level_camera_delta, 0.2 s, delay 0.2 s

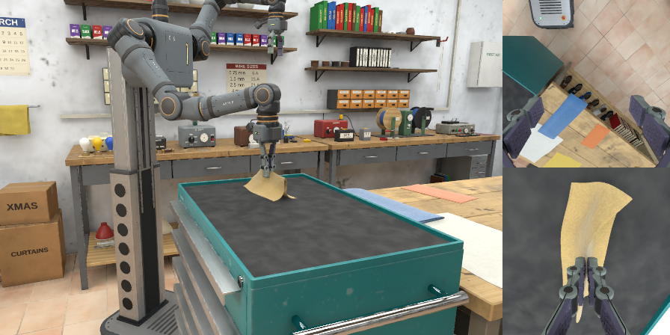R 51 243 1124, 2 100 1, 83 -2 56, 2. L 105 -147 1712, 0 100 0, 41 0 91, 106. Camera 1268, 0 20 98, 100 0 0

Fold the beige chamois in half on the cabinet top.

R472482481514500480503 L500500500500500500500
